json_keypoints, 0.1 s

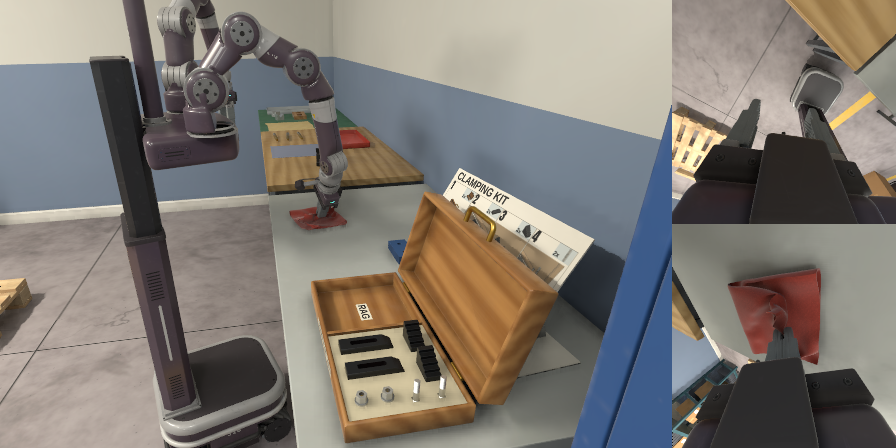R 379 -160 42, 4 50 -87, -7 -86 -50, 3. L 243 417 255, 1 0 -100, 17 -99 0, 65. Base. Camera -162 -1335 572, 41 82 -40, 89 -46 -1
{"right": {"points": [374.8, -219.2, 145.9, 379.9, -149.6, 47.5, 378.4, -169.4, 36.1]}, "left": {"points": [242.0, 416.6, 375.2, 249.9, 375.4, 255.1, 235.5, 458.8, 255.4]}, "base": [0.0, 0.0, 0.000]}

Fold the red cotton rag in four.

{"right": {"points": [373.3, -227.7, 138.6, 378.7, -158.9, 40.0, 377.4, -176.1, 29.9]}, "left": {"points": [241.7, 415.9, 375.4, 249.6, 374.8, 255.3, 235.2, 458.2, 255.6]}, "base": [0.0, -0.1, 0.000]}
